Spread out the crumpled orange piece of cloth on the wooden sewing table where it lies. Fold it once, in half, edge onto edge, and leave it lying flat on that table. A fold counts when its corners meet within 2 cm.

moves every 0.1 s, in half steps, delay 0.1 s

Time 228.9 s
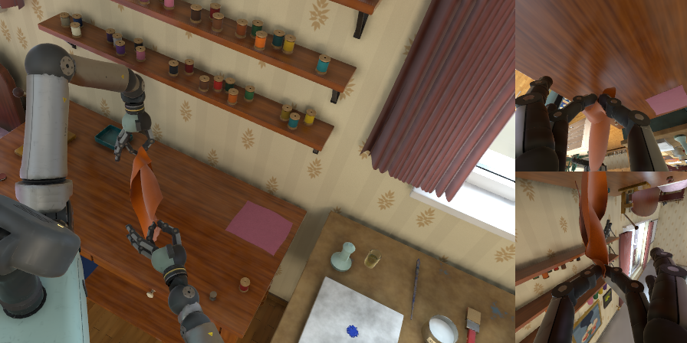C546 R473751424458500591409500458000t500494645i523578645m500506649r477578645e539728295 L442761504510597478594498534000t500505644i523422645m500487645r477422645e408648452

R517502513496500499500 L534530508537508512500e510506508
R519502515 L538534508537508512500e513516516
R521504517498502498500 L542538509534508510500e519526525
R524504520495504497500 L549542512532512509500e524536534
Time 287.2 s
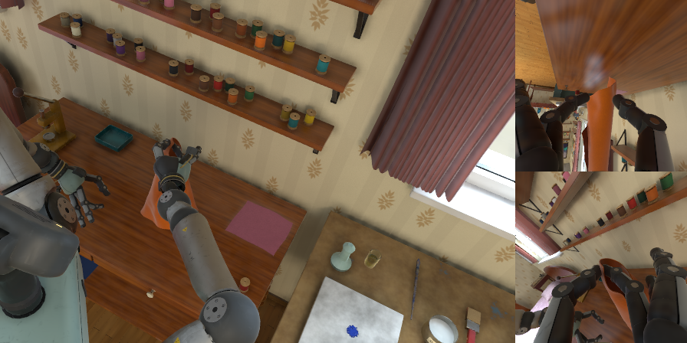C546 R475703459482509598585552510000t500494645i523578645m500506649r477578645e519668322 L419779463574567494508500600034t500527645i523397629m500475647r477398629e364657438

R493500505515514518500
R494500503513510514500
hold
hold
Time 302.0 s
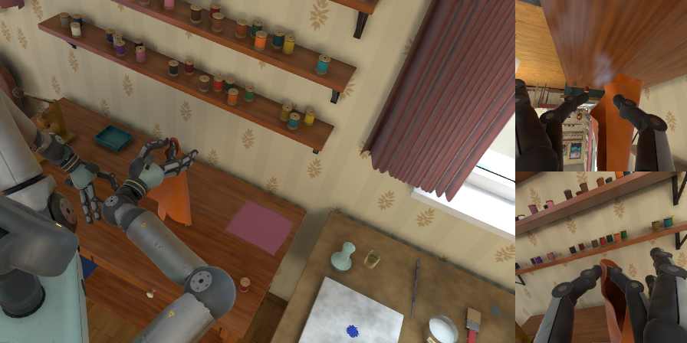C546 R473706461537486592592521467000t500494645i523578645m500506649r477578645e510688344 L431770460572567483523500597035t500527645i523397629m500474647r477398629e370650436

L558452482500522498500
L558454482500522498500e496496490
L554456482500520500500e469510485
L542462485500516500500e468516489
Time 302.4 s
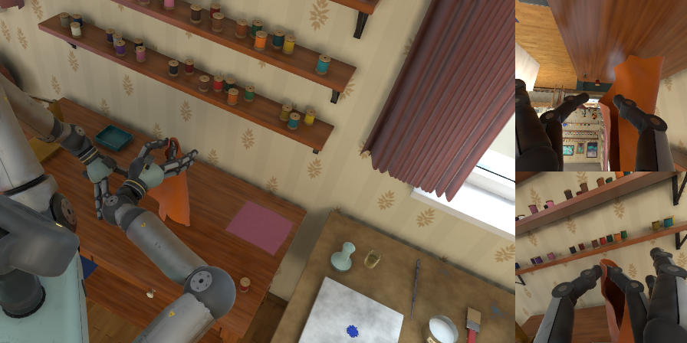C546 R473706461537486592592521467000t500494645i523578645m500506649r477578645e510688344 L443760456568567471539500592035t500527645i523397629m500474647r477398629e374646433

L528472487500512498500e486510498
L515486493e497504505
R500498498
L500498498500500500500
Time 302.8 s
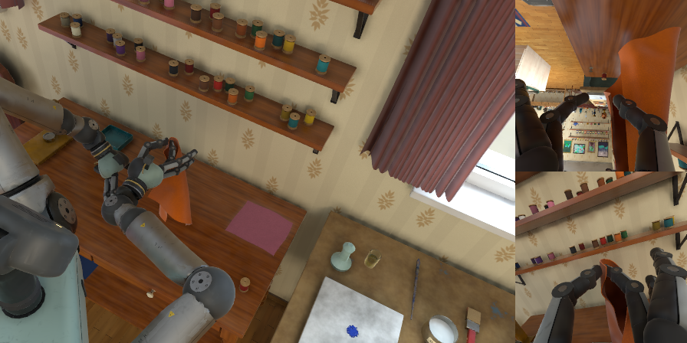C546 R473706461537486592592521467000t500494645i523578645m500506649r477578645e510688344 L450755454566567465547500588035t500527645i523397629m500474647r477398629e370647432

hold
hold
hold
hold
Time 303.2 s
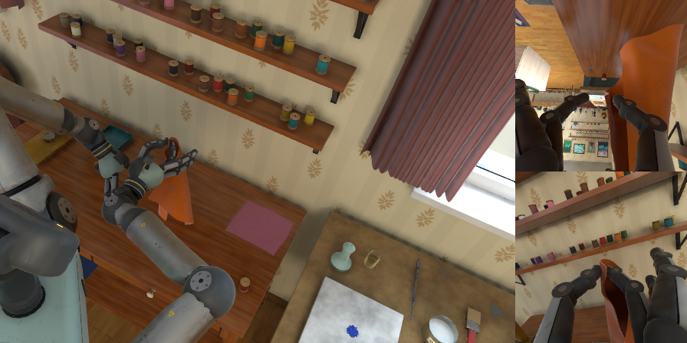C546 R473706461537486592592521467000t500494645i523578645m500506649r477578645e510688344 L450755454565567465547500588035t500527645i523397629m500474647r477398629e370647432

hold
hold
hold
hold
hold
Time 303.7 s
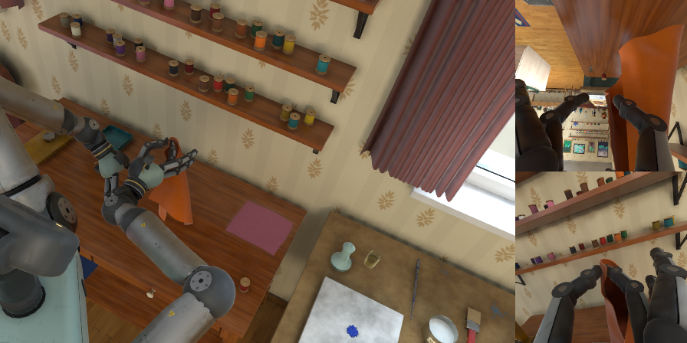C546 R473706461537486592592521467000t500494645i523578645m500506649r477578645e510688344 L450755454565567465547500588035t500527645i523397629m500474647r477398629e370647432

hold
hold
hold
hold
hold
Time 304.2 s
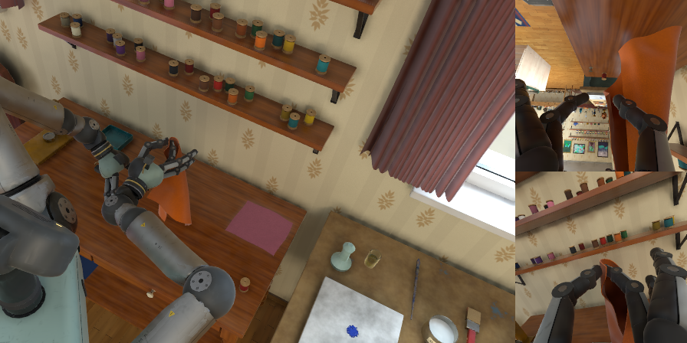C546 R473706461537486592592521467000t500494645i523578645m500506649r477578645e510688344 L450755454565567465547500588035t500527645i523397629m500474647r477398629e370647432

hold
hold
hold
hold
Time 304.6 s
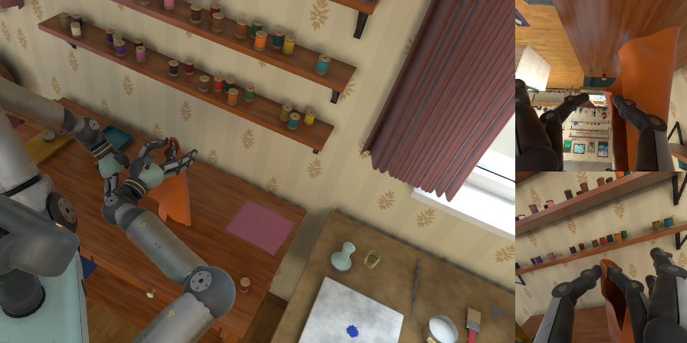C546 R473706461537486592592521467000t500494645i523578645m500506649r477578645e510688344 L450755454565567465547500588035t500527645i523397629m500474647r477398629e370647432

hold
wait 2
L507498495
L515498493
L525500492
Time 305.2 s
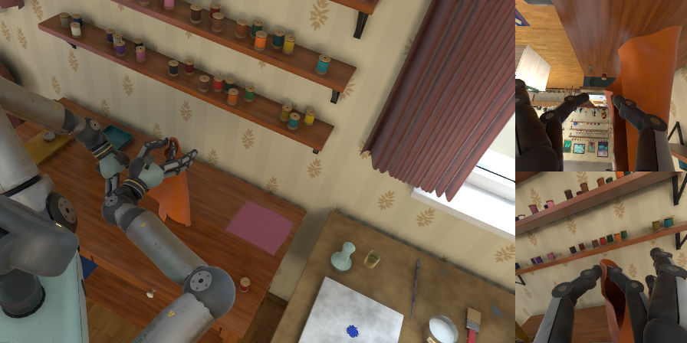C546 R473706461537486592592521467000t500494645i523578645m500506649r477578645e510688344 L452755453565567465547500588035t500527645i523397629m500474647r477398629e370647432

L531500492
L535500490e493520519
L535500490e483528521
L535498490e490524522
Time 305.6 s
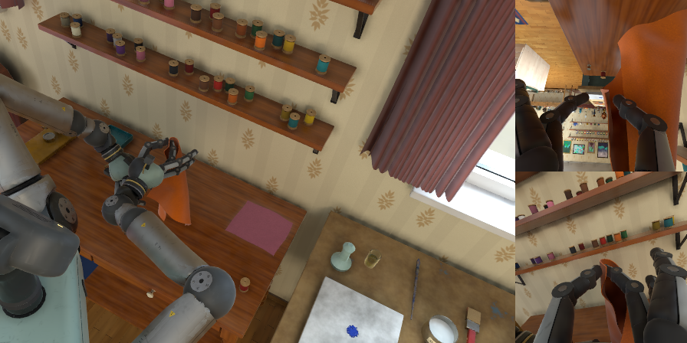C546 R473706461537486592592521467000t500494645i523578645m500506649r477578645e510688344 L459755452565567465547500588035t500527645i523397629m500474647r477398629e370649435

L533498490e504514522
L527500489
L519500493
L509498494
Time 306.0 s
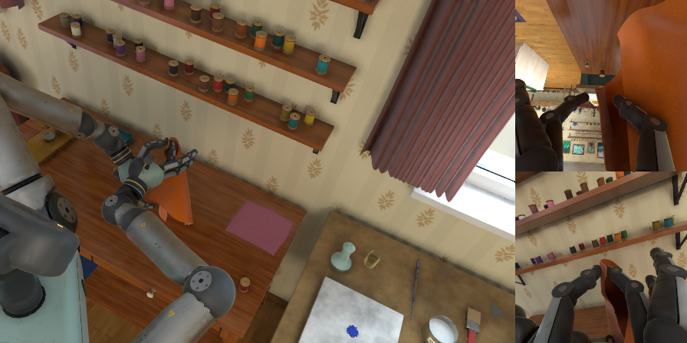C546 R473706461537486592592521467000t500494645i523578645m500506649r477578645e510688344 L465755450565567465547500588035t500527645i523397629m500474647r477398629e369653439

hold
hold
hold
L500498498
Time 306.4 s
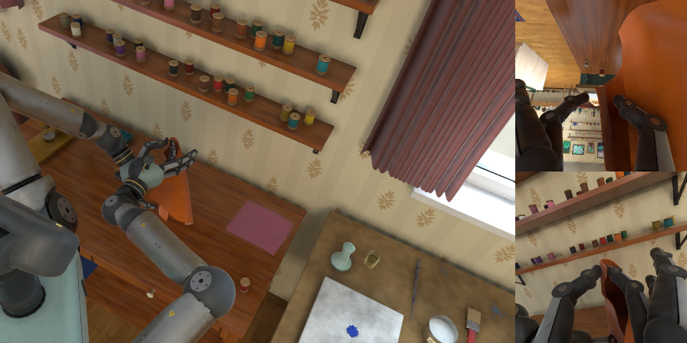C546 R473706461537486592592521467000t500494645i523578645m500506649r477578645e510688344 L466755450565567465547500588035t500527645i523397629m500474647r477398629e370653440

hold
hold
hold
hold
hold
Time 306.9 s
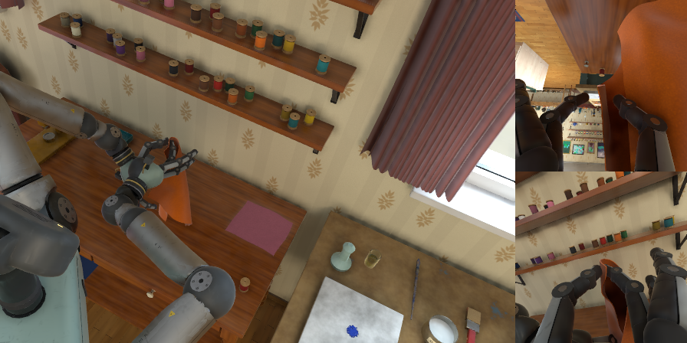C546 R473706461537486592592521467000t500494645i523578645m500506649r477578645e510688344 L466755450565567465547500588035t500527645i523397629m500474647r477398629e370653440

hold
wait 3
Lt500498500m500502500
Lt500495500m500505500
Lt500494500
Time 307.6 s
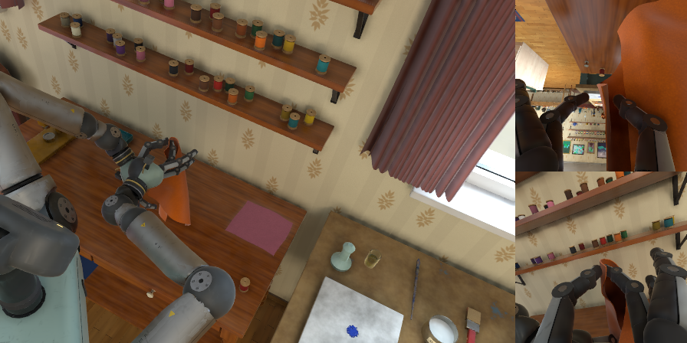C546 R473706461537486592592521467000t500494645i523578645m500506649r477578645e510688344 L466755450565567465547500588035t500527645i523397629m500474647r477398629e370653440

Lt500494500m500505500
Lt500494500m500505500
Lt500494500m500505500
Lt500494500m500506500
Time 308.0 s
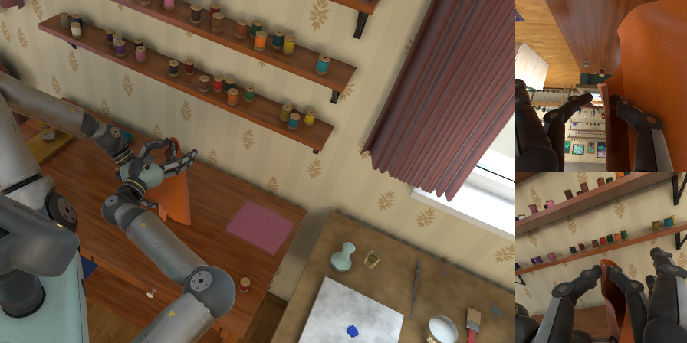C546 R473706461537486592592521467000t500494645i523578645m500506649r477578645e510688344 L466755450565567465547500588023t500521645i523397629m500480647r477398629e370653440

Lt500494500m500506500
Lt500494500m500506500
Lt500494500m500506500
Lt500494500m500506500
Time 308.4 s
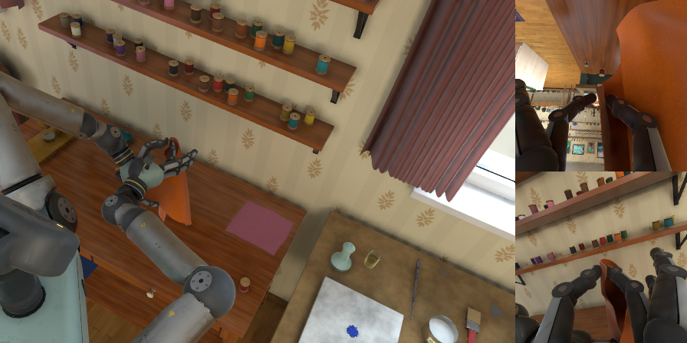C546 R473706461537486592592521467000t500494645i523578645m500506649r477578645e510688344 L466755450565567465547500588011t500515645i523397629m500486647r477398629e370653440

Lt500494500m500506500
Lt500494500m500506500
Lt500494500m500506500
Lt500493499m500507499
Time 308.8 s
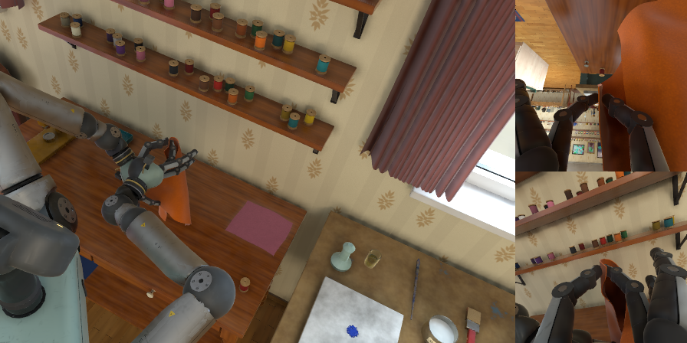C546 R473706461537486592592521467000t500494645i523578645m500506649r477578645e510688344 L466755450565567465547500588001t500510646i523397629m500491648r477398629e370653440

Lt500495498m500506497
Lt500490496i500503502m500514494r500502502
Lt500486493i500506505m500520490r500506505
Lt500485492i500506505m500522489
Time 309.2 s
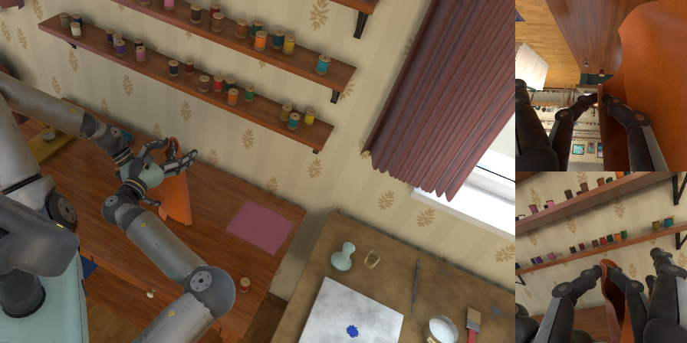C546 R473706461537486592592521467000t500494645i523578645m500506649r477578645e510688344 L466755450565567465547500588000t500509647i523399630m500491648r477398630e370653440

Lt500485493i500506505r500506505
Li500506505r500506505
Li500507505r500507505
Li500507504r500507505
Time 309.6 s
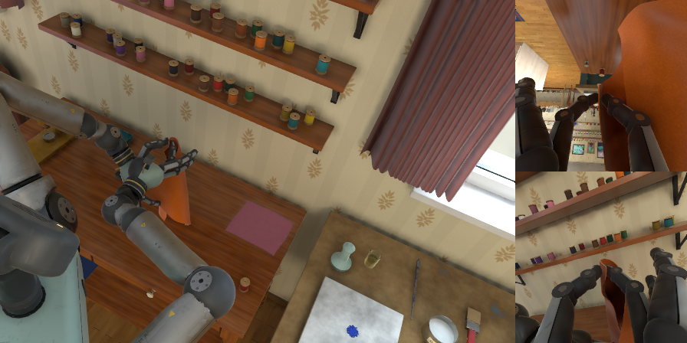C546 R473706461537486592592521467000t500494645i523578645m500506649r477578645e510688344 L466755450565567465547500588000t500509646i523406636m500491648r477405636e370653440

Li500507504r500507504
Li500507504r500507504
Li500507504r500507504
R499496496499500504500 L498498498i500507504r500507504
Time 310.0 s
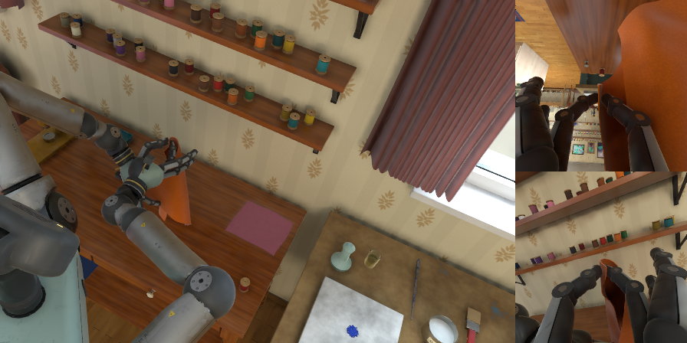C546 R473706461537486592592521467000t500494645i523578645m500506649r477578645e510688344 L466755450565567465547500588000t500509646i523414641m500491648r477414641e370653440

R499496494498496511500 L494498499i500507503
R501496492498492521500 L492498501r500504502
R501496492495490529500 L490496502
R501496492493488532500 L488498502i500501501
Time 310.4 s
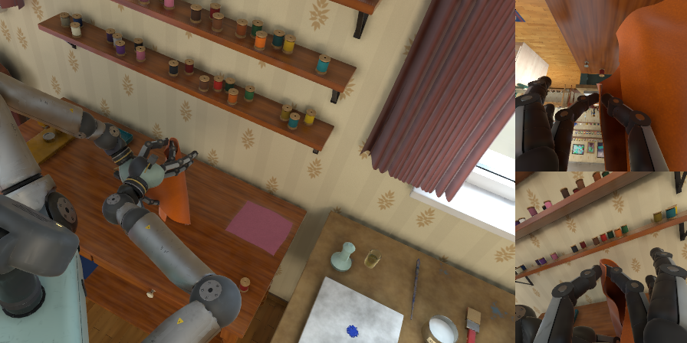C546 R473706461534492594590531470000t500494645i523578645m500506649r477578645e513693342 L465755451565567465547500588000t500509646i523422645m500491648r477420644e370653440

R499496492495486531500 L486498502r500502500
R499494492496486533500 L486498502
R498496490494488536500e506576491 L486498502r500502500
R502496489494488534500e503564491 L487498504
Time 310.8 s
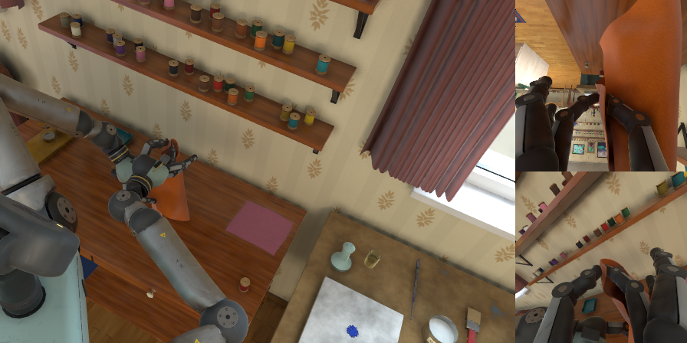C546 R472706460525504597582552476000t500494645i523578645m500506649r477578645e519710339 L462755452565567465547500588000t500509646i523422645m500491648r477422645e369653438

R501496492496486533500 L487498504
R501496492496486533500 L486498502498500500500
R501496492494488534500 L488498502
R499498492492490534500 L489498504
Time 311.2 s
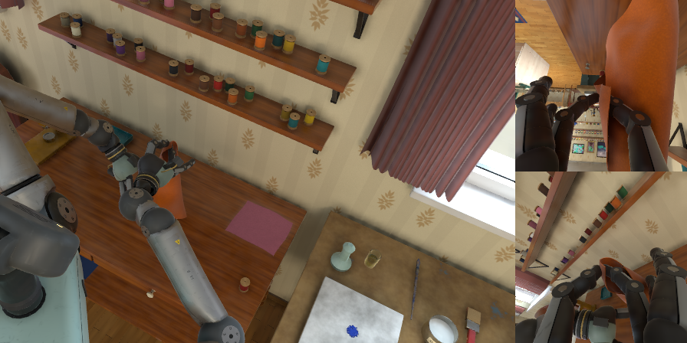C546 R473706458513513598568571481000t500494645i523578645m500506649r477578645e519725337 L460755453565567465547501588000t500509646i523422645m500491648r477423645e368653437

R499498492492490534500 L487496504
R498498490492492534500e492514503 L484496503
R498498490490494534500e506484501 L484498503
R496498490490496534500e510466500 L485498505502500500500
